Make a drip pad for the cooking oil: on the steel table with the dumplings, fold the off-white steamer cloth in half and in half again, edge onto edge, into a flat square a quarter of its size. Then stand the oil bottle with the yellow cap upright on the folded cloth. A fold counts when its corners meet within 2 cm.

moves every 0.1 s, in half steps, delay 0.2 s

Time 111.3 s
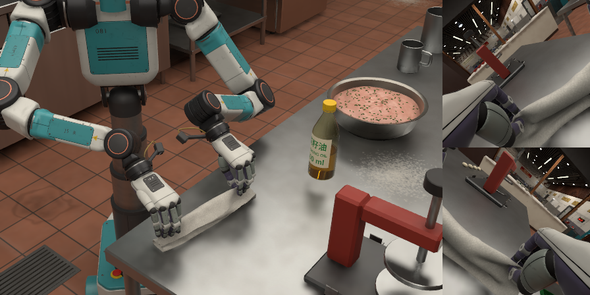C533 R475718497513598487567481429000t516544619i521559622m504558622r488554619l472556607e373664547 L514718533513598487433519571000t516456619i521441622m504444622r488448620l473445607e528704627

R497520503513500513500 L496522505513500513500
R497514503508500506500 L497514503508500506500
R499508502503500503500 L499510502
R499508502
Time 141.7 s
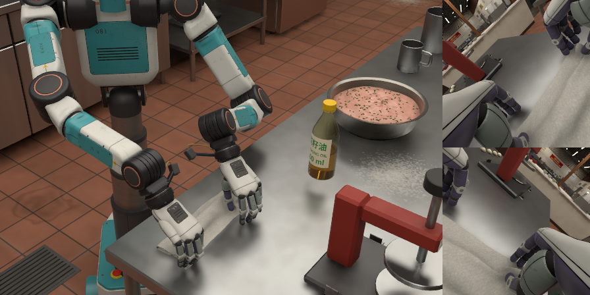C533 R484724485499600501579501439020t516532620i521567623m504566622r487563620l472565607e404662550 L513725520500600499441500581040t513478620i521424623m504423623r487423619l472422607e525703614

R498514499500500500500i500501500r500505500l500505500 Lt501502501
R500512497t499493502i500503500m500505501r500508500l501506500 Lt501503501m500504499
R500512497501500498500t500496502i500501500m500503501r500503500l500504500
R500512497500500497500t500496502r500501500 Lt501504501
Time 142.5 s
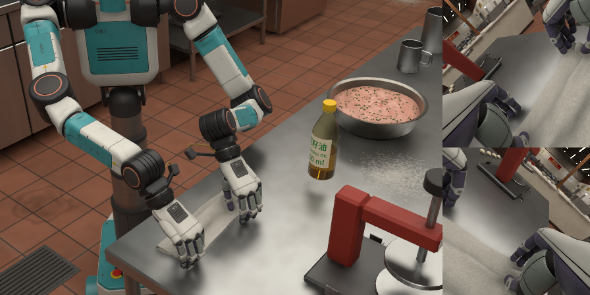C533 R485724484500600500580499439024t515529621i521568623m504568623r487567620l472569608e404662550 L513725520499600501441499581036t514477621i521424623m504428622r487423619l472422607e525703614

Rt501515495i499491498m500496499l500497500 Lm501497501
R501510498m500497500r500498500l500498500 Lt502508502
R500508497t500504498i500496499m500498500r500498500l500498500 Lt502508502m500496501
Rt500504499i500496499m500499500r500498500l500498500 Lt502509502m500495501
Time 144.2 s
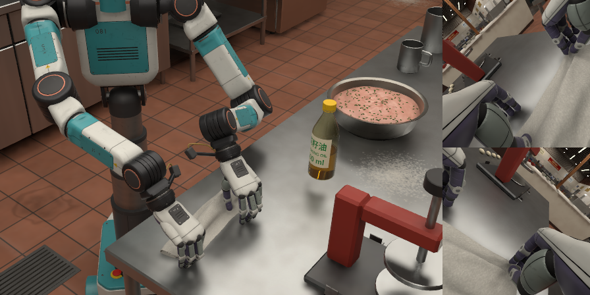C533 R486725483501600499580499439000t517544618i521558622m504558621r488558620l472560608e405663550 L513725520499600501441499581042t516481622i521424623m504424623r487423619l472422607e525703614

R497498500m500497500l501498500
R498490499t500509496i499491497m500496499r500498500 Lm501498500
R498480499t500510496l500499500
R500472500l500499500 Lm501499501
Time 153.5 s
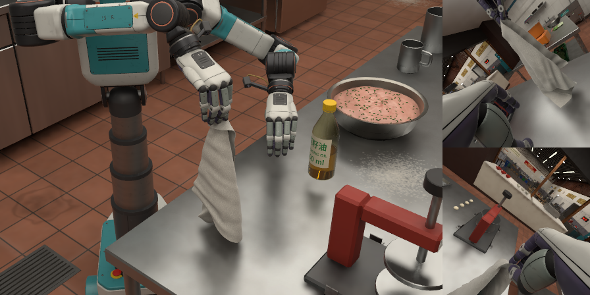C533 R501645502510599490568486428000t517546618i521559622m504557622r488553620l472556607e401614547 L535693543498594466506534594054t515487622i521418623m504418623r487418619l472416606e547682659

hold
hold
hold
hold
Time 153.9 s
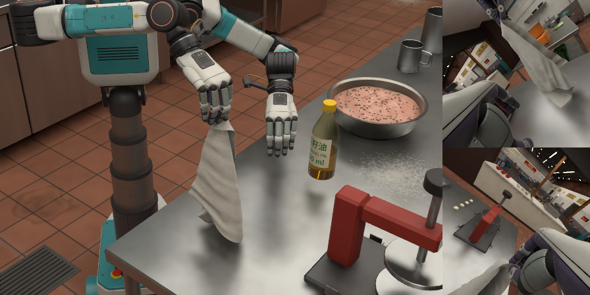C533 R501645502510599490568486428000t517546618i521559622m504557622r488553620l472556607e401614547 L535693543498594466506534594054t515487622i521418623m504418623r487418619l472416606e547682659

hold
hold
R499496502500498500500 L498498499500500503500t500499500i500498500m500501500r500501500l500501500
R497494500500494500500 L497496497502498507500t500498500i500501500m500502500r500502500l500502500
R494490501500490500500 L495496496504496511500i500502500
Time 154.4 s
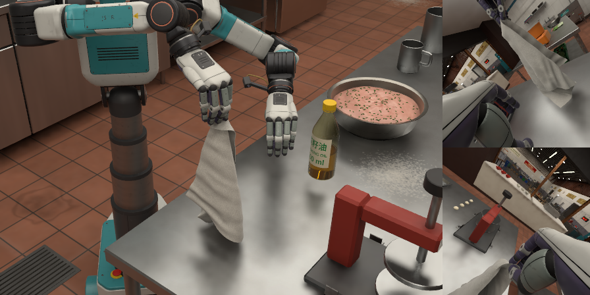C533 R501645502510599490568486428000t517546618i521559622m504557622r488553620l472556607e401614547 L535693543498594466506534594054t515487622i521418623m504418623r487418619l472416606e547682659

R493486502500486500500 L495494493506494515500l500500501
R490482502500480500500 L494492492508492522500i500502500
R490478502500476500500 L491492489509492526500t500498500i500499500m500501500
R490476502500474500500 L489492488508492528500t500492499i500501500m500503500l500501500
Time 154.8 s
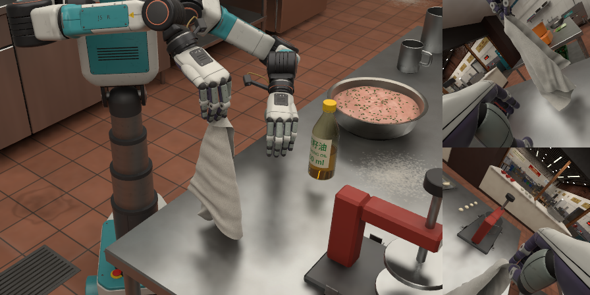C533 R501643502510599491573486433000t517546618i521559622m504557622r488553620l472556607e400614547 L534692542491594468501532595051t515485622i521419623m504419623r487419619l472418606e548682657

R489476501500472500500 L492490488508490528500t500500499i500500499m500501500
R487478503500472500500 L492490488510490529500t500499500i500499500m500501500e509492479
R486480501500472500500 L490492487507490529500t500504500i500501500m500499500e506496484
R487486503500472500500 L489492488504490529500m500499500l501501500
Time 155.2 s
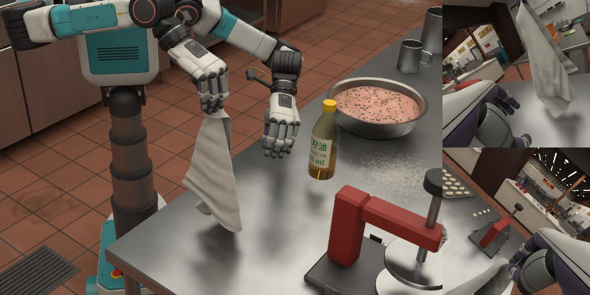C533 R499638503512599493585486449000t516546618i521559622m504557622r488553620l472556607e398616546 L531690540473593474488524596045t515481622i521419623m504421623r487419619l472418606e549681653

R486490504500470500500 L489492488503490531500
R485492503500470500500 L489494488501488530500l501501501
R485494503500470500500 L491494489501488530500
R485496503500470500500 L488496490500488531500
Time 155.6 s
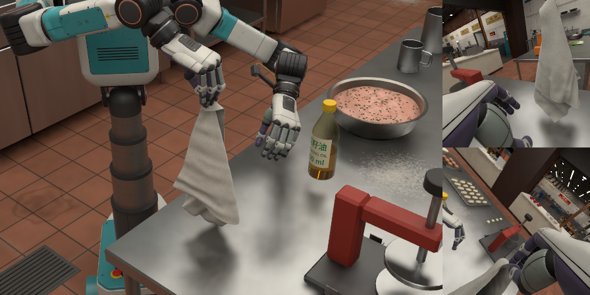C533 R496635503513599495594486469000t516546618i521559622m504557622r488553620l472556607e397618546 L528688537454585475476516596049t515484622i521420623m504420623r487419619l473419606e550682649

R485496503500470500500e510500501 L489496488498488530500l499499500
R485498503502470501500e512490505 L489494488500490528500
R486498501502472501500e514486509 L489494491500490528500
R489496501500476500500e515486507 L491496492498490524500l500499500
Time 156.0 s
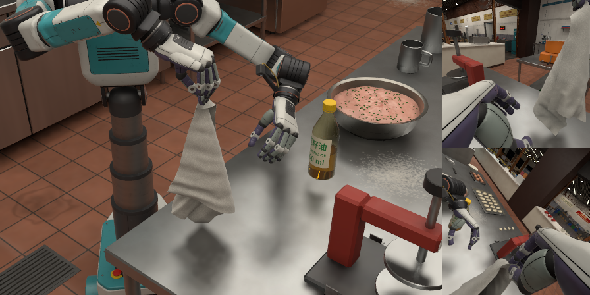C533 R492634504514599498599486492000t516546618i521559622m504557622r488553620l472556607e398619545 L525687534438573470465508593049t515485622i521420623m504420623r487419619l473419607e546687648

R490496502500480500500e513486506 L492496494499492517500
R493496502500486500500e510488506 L494496495500496513500
R494498501500492500500 L497498497501498508500
hold
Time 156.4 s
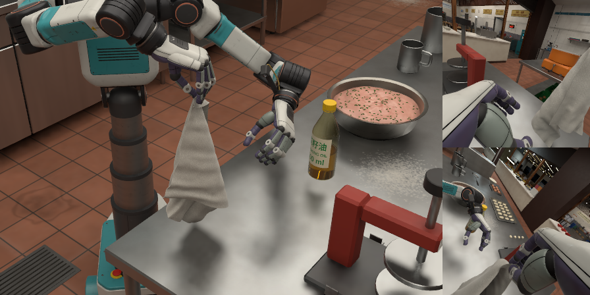C533 R490634504514599501598486511000t516546618i521559622m504557622r488553620l472556607e401616547 L523685532428560465457502590049t515485622i521420623m504420623r487419619l472418606e543691647

hold
L499500502
R499500502
hold
hold
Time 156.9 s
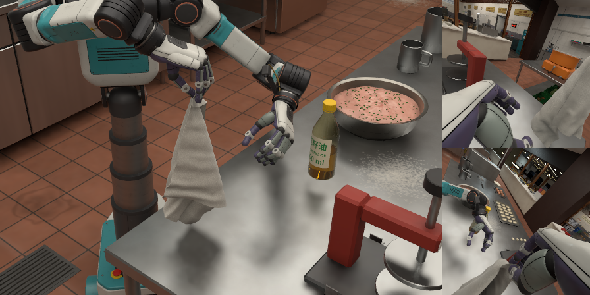C533 R489634504514599502598486514000t516546618i521559622m504557622r488553620l472556607e402616547 L522685532426558465456500590049t515485622i521420623m504420623r487419619l472418606e542692646

hold
hold
hold
hold
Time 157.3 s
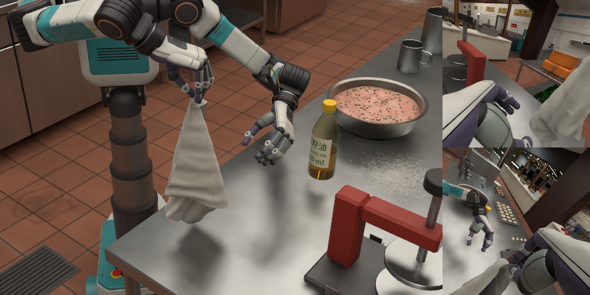C533 R489634504514599502598486514000t516546618i521559622m504557622r488553620l472556607e402616547 L522685532426558465456500590049t515485622i521420623m504420623r487419619l472418606e542692646

L495496496499502502500t500499500i500501500m500502500r500502500l500502500
L489496491499506502500t500500501i499500500m500501500r500504500l500504501
L482494485500510500500t500495500i500502500m500502500
L475492480500514500500t500499500i500501500r500501500l500497499
L471490476498518499500t500497500i500503500m500502500r500501500l500499500
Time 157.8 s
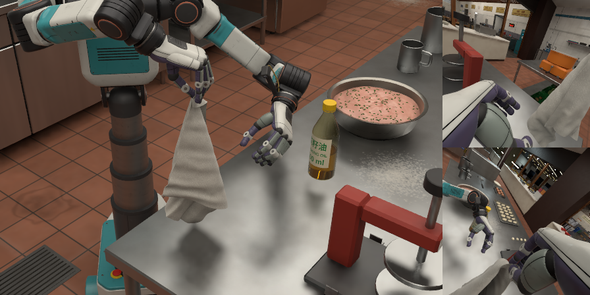C533 R489634504514599502598486514000t516546618i521559622m504557622r488553620l472556607e402616547 L521685530425557467459500591048t515484622i521421623m504421623r487422620l472421607e543692645

L469490474498518499500t500495499i500503500m500502500l500501500
L469490474500518500500t500501500i500501500l500501500
L472490477500516500500t500499500i500502500l500502500
L480492483500512500500t500501500i500501500
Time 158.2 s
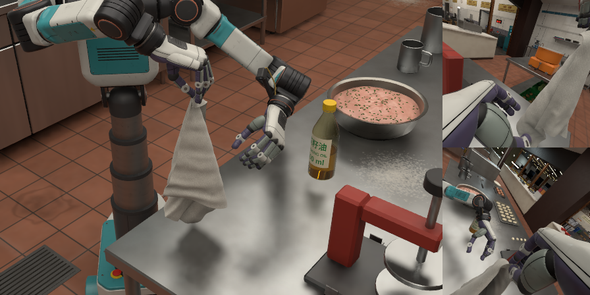C533 R489634504514599502598486514000t516546618i521559622m504557622r488553620l472556607e402616547 L514683525421557477472500596041t515480622i521424623m504424623r487423620l472421607e544690637

L488494490500508500500
L494496495
Li500499500
L499500502
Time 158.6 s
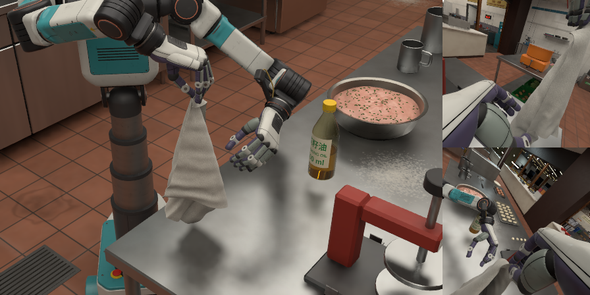C533 R489634504514599502598486514000t516546618i521559622m504557622r488553620l472556607e402616547 L510682522420557484480500598041t515480622i521425623m504424623r487423620l472422607e545689629

hold
hold
R499496502497500500500
R499494502493500499500e484486500
R496490502487502497500e471488494
